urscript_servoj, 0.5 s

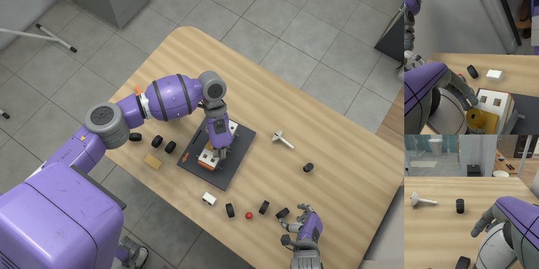R joints 89 83 -85 111 54 -28 77, 509 -319 86, 17 48 -86, 94 -34 0, 38, tips 15 11 125, 15 83 126, 6 43 74, -10 40 66. L joints 105 8 -78 46 112 -91 -91, 546 -10 119, 0 0 -100, 61 79 -1, 36, tips 15 -21 125, 24 -72 125, 6 -72 125, -10 -40 66. Torso joints 430. Base. Camera 271 -150 1058, 28 19 -94, 58 -82 0
servoj([1.5464, 1.4522, -1.4756, 1.9404, 0.9471, -0.4832, 1.3521]) # right
rq_move(155) # right
set_thumb([0.015, 0.011, 0.125]) # right
set_index([0.015, 0.083, 0.126]) # right
set_middle([0.006, 0.043, 0.074]) # right
set_ring([-0.010, 0.040, 0.066]) # right
servoj([1.8371, 0.1466, -1.3581, 0.7944, 1.9609, -1.5906, -1.5967]) # left
rq_move(160) # left
set_thumb([0.015, -0.021, 0.125]) # left
set_index([0.024, -0.072, 0.125]) # left
set_middle([0.006, -0.072, 0.125]) # left
set_ring([-0.010, -0.040, 0.066]) # left
set_torso([0.430])
set_base([0.000, 0.000, 0.0000])

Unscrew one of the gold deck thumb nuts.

servoj([1.5462, 1.4525, -1.4757, 1.9401, 0.9475, -0.4823, 1.3518]) # right
rq_move(154) # right
set_ring([-0.010, 0.041, 0.066]) # right
servoj([1.8354, 0.1543, -1.3588, 0.8133, 1.9547, -1.5749, -1.5654]) # left
rq_move(229) # left
set_thumb([0.015, -0.035, 0.125]) # left
set_index([0.024, -0.058, 0.125]) # left
set_middle([0.006, -0.061, 0.126]) # left
set_ring([-0.010, -0.040, 0.065]) # left
set_base([0.000, 0.000, -0.0001])
